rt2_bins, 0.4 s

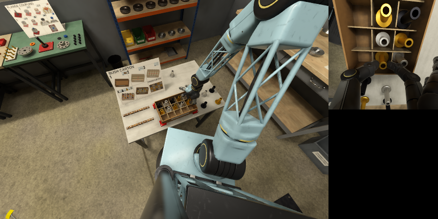R 507 112 82, 5 3 -100, 82 57 6, 18, tips 0 -22 176, 30 126 155, 0 19 178, -30 126 156. Base. Head 13 65. Camera 0 217 887, 42 9 -90, 22 -98 0

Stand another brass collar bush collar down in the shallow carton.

0 128 128 124 128 128 128 250 128 128 128 128 128 128 128 128 128 128 128 128 128 128 128 128 128
